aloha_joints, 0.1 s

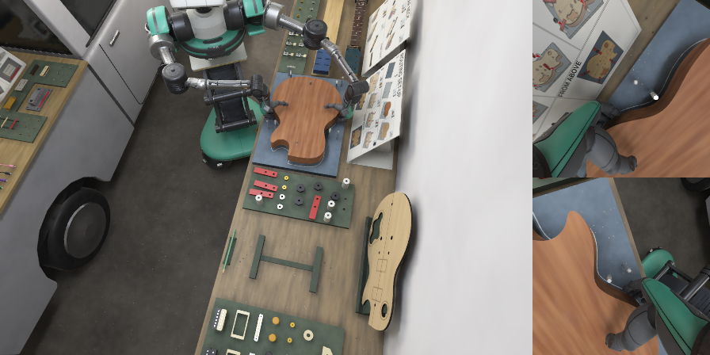R joints 99 -3 -94 73 100 -73 160, 444 228 59, -10 78 -61, 1 -61 -79, 76, tips 14 6 125, 21 97 126, 4 97 125, -12 103 121, -27 97 106. L joints 93 51 -83 43 92 -103 42, 522 442 60, -54 -57 -62, -37 -50 78, 77, tips 15 -6 124, 21 -98 126, 4 -99 125, -13 -103 122, -27 -95 107. Torso joints 230. Base. Camera 1357 58 1303, -43 2 -90, 22 97 -8
[1.626, 0.892, -1.443, 0.745, 1.609, -1.802, 0.730, 0.80, 0.015, -0.006, 0.124, 0.021, -0.098, 0.126, 0.004, -0.099, 0.125, -0.013, -0.103, 0.122, -0.027, -0.095, 0.107, 1.720, -0.060, -1.635, 1.269, 1.738, -1.277, 2.800, 0.79, 0.014, 0.006, 0.125, 0.021, 0.097, 0.126, 0.004, 0.097, 0.125, -0.012, 0.103, 0.121, -0.027, 0.097, 0.106, 0.230, 0.000, 0.000, 0.000]

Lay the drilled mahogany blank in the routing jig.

[1.638, 0.852, -1.447, 0.664, 1.592, -1.803, 0.687, 0.81, 0.015, -0.006, 0.124, 0.021, -0.101, 0.126, 0.004, -0.097, 0.125, -0.013, -0.099, 0.122, -0.027, -0.091, 0.108, 1.725, -0.032, -1.634, 1.302, 1.737, -1.286, 2.804, 0.79, 0.015, 0.006, 0.125, 0.021, 0.097, 0.126, 0.004, 0.096, 0.125, -0.012, 0.099, 0.121, -0.027, 0.093, 0.108, 0.230, 0.000, 0.000, -0.001]
